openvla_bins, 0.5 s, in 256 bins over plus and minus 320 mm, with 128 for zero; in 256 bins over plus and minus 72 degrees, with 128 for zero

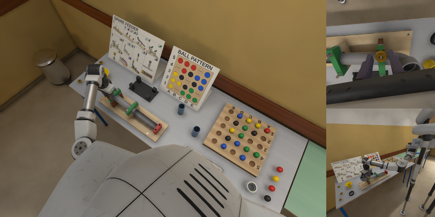R -311 -70 1018, 0 46 89, -88 -41 22, 36. Base. Camera 1770, -1 -46 -89

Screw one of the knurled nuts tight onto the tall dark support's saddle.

128 128 128 128 126 124 0 128 128 128
